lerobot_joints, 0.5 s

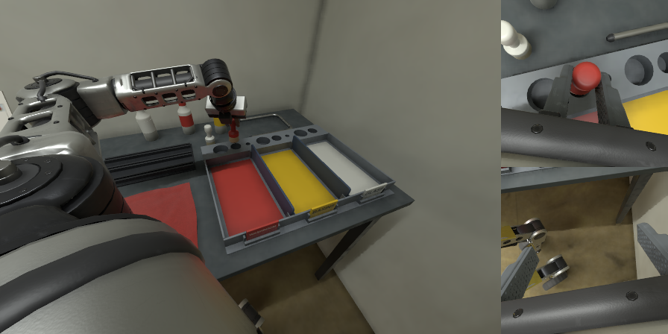R joints 84 67 -57 123 109 -81 -10, 378 -172 1046, 20 51 -84, 93 -36 0, 110. L joints 86 84 -82 115 58 -80 69, 457 458 953, 48 34 -81, 59 -81 1, 26. Torso joints 349. Base. Head 42 42. Camera 102 56 1229, 55 50 -67, 67 -74 0
{"right_j1.pos": 83.9, "right_j2.pos": 66.9, "right_j3.pos": -57.0, "right_j4.pos": 122.8, "right_j5.pos": 109.3, "right_j6.pos": -81.4, "right_j7.pos": -9.7, "right_grip.pos": 100, "left_j1.pos": 85.9, "left_j2.pos": 84.1, "left_j3.pos": -81.7, "left_j4.pos": 114.8, "left_j5.pos": 58.3, "left_j6.pos": -79.5, "left_j7.pos": 68.8, "left_grip.pos": 24, "t1.pos": 348.6, "forward.pos": 0.0, "left.pos": 0.0, "turn_left.pos": 0.0, "pan.pos": 42.0, "tilt.pos": 42.0}

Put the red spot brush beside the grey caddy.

{"right_j1.pos": 83.9, "right_j2.pos": 66.9, "right_j3.pos": -57.0, "right_j4.pos": 122.8, "right_j5.pos": 109.4, "right_j6.pos": -81.4, "right_j7.pos": -9.7, "right_grip.pos": 100, "left_j1.pos": 84.2, "left_j2.pos": 83.5, "left_j3.pos": -82.6, "left_j4.pos": 114.6, "left_j5.pos": 56.5, "left_j6.pos": -77.7, "left_j7.pos": 70.4, "left_grip.pos": 15, "t1.pos": 348.7, "forward.pos": -0.1, "left.pos": 0.0, "turn_left.pos": 0.0, "pan.pos": 42.0, "tilt.pos": 42.0}
